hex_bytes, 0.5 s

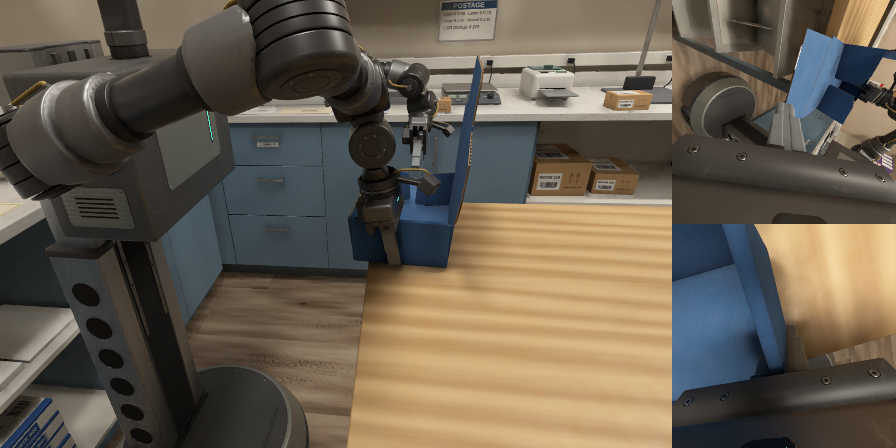R 88 395 628, 19 98 -5, -26 0 -97, 9. L 200 390 1074, -20 58 -79, -15 -82 -56, 0. Base. Camera 413, -2 46 89, 100 4 0

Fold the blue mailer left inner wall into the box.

800800800800800800EFA81274A9FA800800800FFF800800800
